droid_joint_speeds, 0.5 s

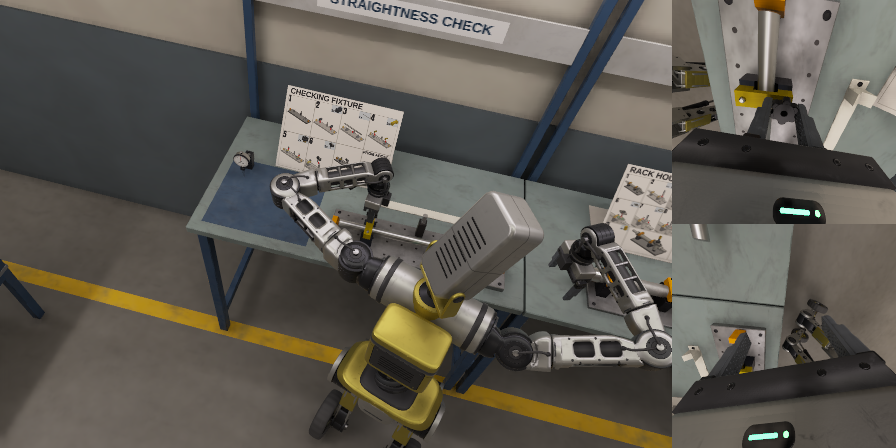R joints 129 64 -108 113 -68 100 -79, 370 -282 200, 0 0 -100, -80 -60 0, 100. L joints 98 76 -88 124 -83 97 -30, 343 304 106, 0 0 -100, 98 20 0, 32. Torso joints 371. Base. Camera -634 -30 1348, 56 26 -79, 52 -85 8

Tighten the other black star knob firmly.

[0.00, 0.00, 0.00, 0.00, 0.00, 0.00, 0.00, 0.09, -0.04, 0.00, 0.04, 0.00, -0.01, 0.01, -1.86, 0.78, 0.000, 0.000, 0.000, 0.000]
